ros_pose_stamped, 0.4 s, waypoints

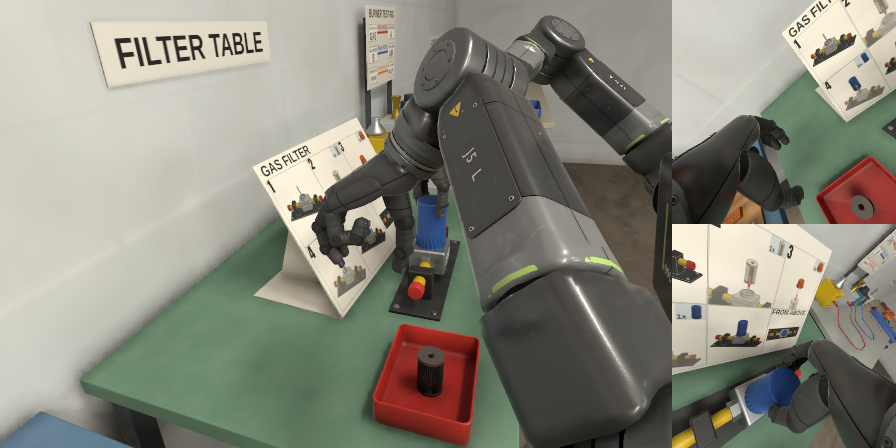R 467 -115 152, 0 1 -100, 60 -80 -1, 46, tips 12 17 124, 25 76 125, 8 79 125, -10 40 58, -21 39 53. L 480 216 217, 0 0 -100, -100 9 0, 60, tips 15 -10 124, 24 -84 125, 7 -84 125, -10 -40 66, -21 -39 60. Base. Camera 337 622 459, 37 -83 -42, -92 -38 -5
right_pose: {position: {x: 0.4668, y: -0.1150, z: 0.1518}, orientation: {x: -0.948, y: -0.319, z: 0.000, w: 0.004}}
right_gripper: {position: 0.0459}
right_thumb: {thumb_x: 0.0124, thumb_y: 0.0166, thumb_z: 0.1243}
right_index: {index_x: 0.0250, index_y: 0.0765, index_z: 0.1253}
right_middle: {middle_x: 0.0077, middle_y: 0.0786, middle_z: 0.1252}
right_ring: {ring_x: -0.0096, ring_y: 0.0402, ring_z: 0.0583}
right_little: {little_x: -0.0210, little_y: 0.0391, little_z: 0.0527}
left_pose: {position: {x: 0.4797, y: 0.2161, z: 0.2172}, orientation: {x: 0.675, y: -0.738, z: -0.002, w: 0.001}}
left_gripper: {position: 0.0596}
left_thumb: {thumb_x: 0.0152, thumb_y: -0.0096, thumb_z: 0.1242}
left_index: {index_x: 0.0241, index_y: -0.0842, index_z: 0.1254}
left_middle: {middle_x: 0.0067, middle_y: -0.0842, middle_z: 0.1249}
left_ring: {ring_x: -0.0097, ring_y: -0.0405, ring_z: 0.0656}
left_little: {little_x: -0.0214, little_y: -0.0387, little_z: 0.0596}
base: {forward: 0.0000, left: 0.0000, turn_left: 0.000}

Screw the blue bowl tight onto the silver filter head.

right_pose: {position: {x: 0.4667, y: -0.1149, z: 0.1523}, orientation: {x: -0.999, y: -0.047, z: 0.001, w: 0.000}}
right_gripper: {position: 0.0287}
right_thumb: {thumb_x: 0.0211, thumb_y: 0.0583, thumb_z: 0.1096}
right_index: {index_x: 0.0222, index_y: 0.0542, index_z: 0.1203}
right_middle: {middle_x: 0.0055, middle_y: 0.0534, middle_z: 0.1169}
right_ring: {ring_x: -0.0105, ring_y: 0.0419, ring_z: 0.0562}
right_little: {little_x: -0.0213, little_y: 0.0409, little_z: 0.0511}
left_pose: {position: {x: 0.4798, y: 0.2167, z: 0.2168}, orientation: {x: 0.675, y: -0.738, z: -0.002, w: 0.001}}
left_thumb: {thumb_x: 0.0153, thumb_y: -0.0097, thumb_z: 0.1242}
left_index: {index_x: 0.0241, index_y: -0.0844, index_z: 0.1254}
left_middle: {middle_x: 0.0067, middle_y: -0.0843, middle_z: 0.1249}
left_ring: {ring_x: -0.0098, ring_y: -0.0407, ring_z: 0.0651}
left_little: {little_x: -0.0210, little_y: -0.0392, little_z: 0.0593}
base: {forward: 0.0000, left: 0.0002, turn_left: 0.000}
